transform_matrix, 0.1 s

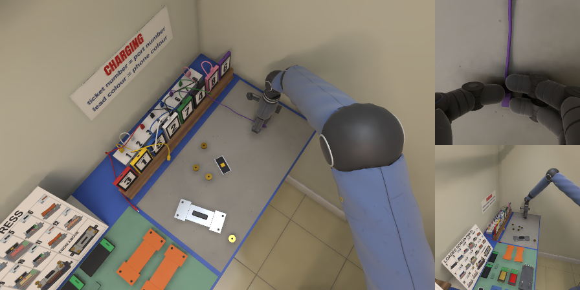R 153 -1059 826, 9 9 -99, -63 -76 -13, 2, tips 0 -15 158, 15 7 160, -15 13 160. Base. Camera 427 -610 1880, -8 -35 -94, -98 19 1
matrix: 0.770 -0.632 0.087 0.153 -0.638 -0.764 0.095 -1.059 0.006 -0.128 -0.992 0.826; gripper: 0.002; thumb: 0.000 -0.015 0.158; index: 0.015 0.007 0.160; middle: -0.015 0.013 0.160
base: 0.000 0.000 0.000

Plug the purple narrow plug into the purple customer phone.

matrix: 0.771 -0.631 0.088 0.154 -0.637 -0.765 0.095 -1.059 0.008 -0.129 -0.992 0.829; gripper: 0.000; thumb: 0.000 -0.013 0.157; index: 0.015 0.005 0.158; middle: -0.015 0.011 0.159
